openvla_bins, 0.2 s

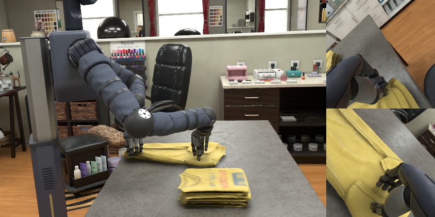R 140 191 1433, 4 96 26, -12 -26 96, 32, tips 15 23 124, 21 70 126, 4 70 125, -13 71 122, -27 73 110. L -133 182 1436, 4 98 19, 14 -20 97, 0, tips 14 -35 125, 20 -50 125, 4 -50 126, -12 -47 122, -28 -49 110. Base. Camera 543, -4 -97 -23

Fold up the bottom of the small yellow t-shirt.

128 132 129 128 128 128 85 128 128 128 128 128 128 128 128 128 128 128 128 128 128 128 128 128 128 128 128 128 0 128 128 128 128 128 128 128 128 128 128 128 128 128 128 128 128 128 128
